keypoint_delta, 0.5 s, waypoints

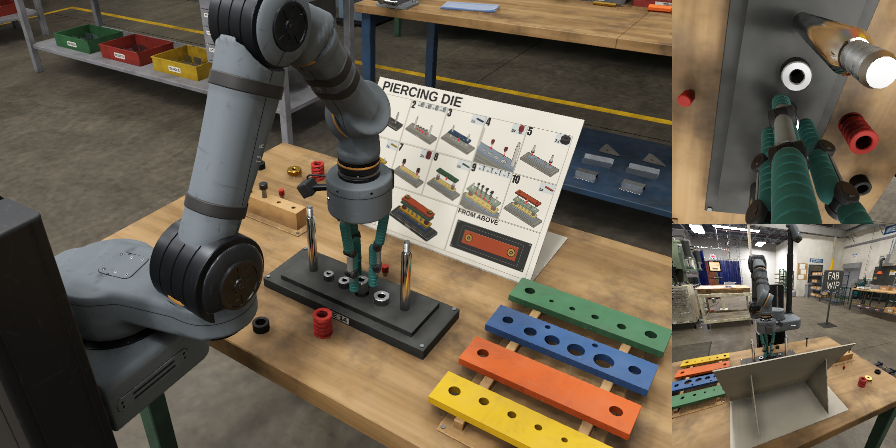R 22 625 829, 1 100 1, 35 1 -94, 23. Base. Camera 686, -2 53 85, 100 3 0

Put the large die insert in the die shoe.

R500513500503501493498500507 B500500500
